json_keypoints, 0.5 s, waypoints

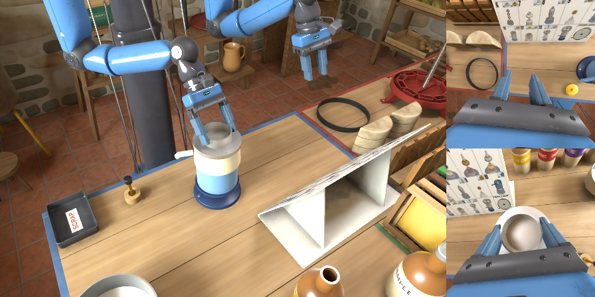R 456 -1 238, 64 6 -77, 10 -100 0, 77. L 433 344 302, 32 12 -94, -13 -98 -17, 39. Base. Camera 987 -316 776, -61 38 -69, 52 85 1
{"right": {"points": [379.6, -8.0, 330.3, 451.5, 47.5, 238.2, 461.2, -49.1, 238.6]}, "left": {"points": [394.5, 329.9, 414.3, 429.6, 315.7, 296.7, 437.0, 373.2, 306.7]}, "base": [0.0, 0.0, 0.000]}

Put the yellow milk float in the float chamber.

{"right": {"points": [379.8, -8.5, 329.4, 451.0, 53.0, 237.4, 461.9, -54.6, 237.4]}, "left": {"points": [394.4, 329.6, 414.6, 429.5, 315.5, 297.0, 437.0, 372.9, 307.0]}, "base": [-0.2, 0.2, 0.000]}
